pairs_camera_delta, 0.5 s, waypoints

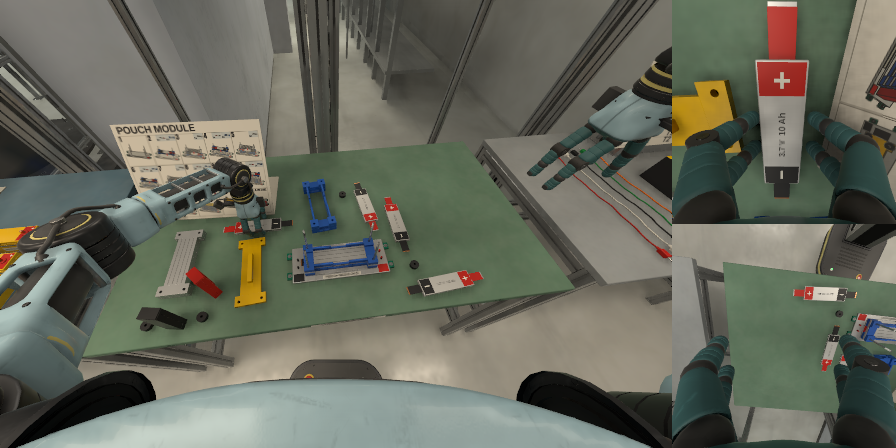R 440 -99 415, 0 58 82, -97 20 -14, 112, tips 19 -66 131, 19 66 131, -19 66 131, -19 -66 131. L -260 1 743, 0 58 81, -13 -81 58, 49, tips 19 32 131, 19 -33 131, -19 -34 131, -19 33 131. Base. Head 0 54. Camera 621, 0 -58 -81

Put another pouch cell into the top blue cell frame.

R: position x=+0 y=+0 z=+0 rotation rx=+0.0 ry=+0.0 rz=+0.0 thumb thumb_x=+0 thumb_y=+0 thumb_z=+0 index index_x=+0 index_y=+0 index_z=+0 middle middle_x=+0 middle_y=+0 middle_z=+0 ring ring_x=+0 ring_y=+0 ring_z=+0 | L: position x=+0 y=+0 z=+0 grip=-23 thumb thumb_x=+0 thumb_y=-18 thumb_z=-4 index index_x=+0 index_y=+23 index_z=-5 middle middle_x=+0 middle_y=+24 middle_z=-6 ring ring_x=+0 ring_y=-25 ring_z=-6 | base forward=+0 left=+0 turn_left=+0.0
